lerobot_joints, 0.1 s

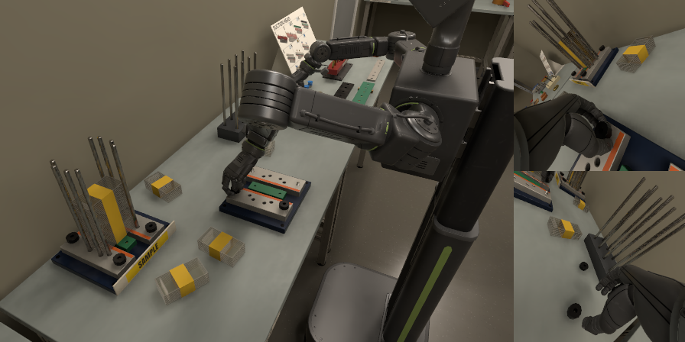R joints 69 77 -75 108 91 -50 -11, 497 -310 88, 0 0 -100, 78 63 0, 45, tips 13 11 105, 17 69 105, 3 69 105, -11 69 102, -23 71 91. L joints 116 32 -138 118 72 -81 148, 468 227 53, 0 0 -100, -44 -90 0, 24, tips 13 -21 105, 20 -57 106, 5 -57 105, -9 -34 55, -18 -33 50. Torso joints 713. Base. Camera 103 882 691, 33 -72 -61, -91 -42 1
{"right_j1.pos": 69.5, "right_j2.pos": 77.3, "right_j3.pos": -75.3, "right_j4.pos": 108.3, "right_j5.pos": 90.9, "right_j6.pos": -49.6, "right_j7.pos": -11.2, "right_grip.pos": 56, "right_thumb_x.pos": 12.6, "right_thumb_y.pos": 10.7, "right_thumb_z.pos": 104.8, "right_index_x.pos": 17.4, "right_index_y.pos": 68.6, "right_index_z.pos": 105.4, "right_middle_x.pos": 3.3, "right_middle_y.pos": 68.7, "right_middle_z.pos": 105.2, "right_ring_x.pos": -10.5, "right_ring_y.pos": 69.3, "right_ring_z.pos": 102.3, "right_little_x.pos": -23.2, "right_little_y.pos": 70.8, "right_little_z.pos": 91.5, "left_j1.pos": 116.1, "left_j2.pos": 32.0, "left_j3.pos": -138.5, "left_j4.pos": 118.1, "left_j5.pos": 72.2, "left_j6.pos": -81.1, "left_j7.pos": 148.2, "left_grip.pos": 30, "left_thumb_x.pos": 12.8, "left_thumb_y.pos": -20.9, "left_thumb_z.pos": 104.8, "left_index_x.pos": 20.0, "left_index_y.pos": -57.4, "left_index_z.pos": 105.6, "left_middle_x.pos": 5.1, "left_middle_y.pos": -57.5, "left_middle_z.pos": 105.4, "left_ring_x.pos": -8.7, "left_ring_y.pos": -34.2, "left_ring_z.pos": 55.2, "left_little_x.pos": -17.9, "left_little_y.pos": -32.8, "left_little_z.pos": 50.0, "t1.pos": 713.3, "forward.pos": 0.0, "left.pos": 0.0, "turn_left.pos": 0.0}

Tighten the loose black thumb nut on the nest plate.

{"right_j1.pos": 69.5, "right_j2.pos": 77.3, "right_j3.pos": -75.3, "right_j4.pos": 108.3, "right_j5.pos": 90.9, "right_j6.pos": -49.6, "right_j7.pos": -11.2, "right_grip.pos": 56, "right_thumb_x.pos": 12.8, "right_thumb_y.pos": 10.4, "right_thumb_z.pos": 104.8, "right_index_x.pos": 17.3, "right_index_y.pos": 68.9, "right_index_z.pos": 105.0, "right_middle_x.pos": 3.3, "right_middle_y.pos": 68.3, "right_middle_z.pos": 105.3, "right_ring_x.pos": -10.6, "right_ring_y.pos": 69.9, "right_ring_z.pos": 102.3, "right_little_x.pos": -23.2, "right_little_y.pos": 70.6, "right_little_z.pos": 91.5, "left_j1.pos": 116.1, "left_j2.pos": 32.0, "left_j3.pos": -138.5, "left_j4.pos": 118.1, "left_j5.pos": 72.2, "left_j6.pos": -81.1, "left_j7.pos": 148.2, "left_grip.pos": 8, "left_thumb_x.pos": 13.8, "left_thumb_y.pos": -34.2, "left_thumb_z.pos": 101.1, "left_index_x.pos": 19.3, "left_index_y.pos": -51.5, "left_index_z.pos": 103.9, "left_middle_x.pos": 5.1, "left_middle_y.pos": -51.6, "left_middle_z.pos": 102.8, "left_ring_x.pos": -8.7, "left_ring_y.pos": -34.2, "left_ring_z.pos": 53.2, "left_little_x.pos": -17.9, "left_little_y.pos": -32.8, "left_little_z.pos": 48.0, "t1.pos": 713.3, "forward.pos": 0.0, "left.pos": -0.1, "turn_left.pos": 0.0}
